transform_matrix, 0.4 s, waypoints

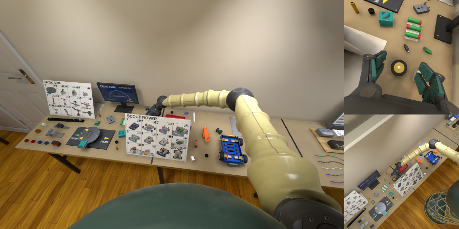R 853 51 854, 13 55 -82, 97 -24 -1, 80. Base. Camera 129 -14 1675, 66 -12 -74, -18 -98 0
matrix: 0.201 0.971 0.130 0.853 0.799 -0.239 0.552 0.051 0.567 -0.007 -0.824 0.854; gripper: 0.080
base: 0.000 0.000 0.000

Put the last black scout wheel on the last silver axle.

matrix: 0.200 0.969 0.141 0.854 0.796 -0.245 0.553 0.054 0.571 0.002 -0.821 0.839
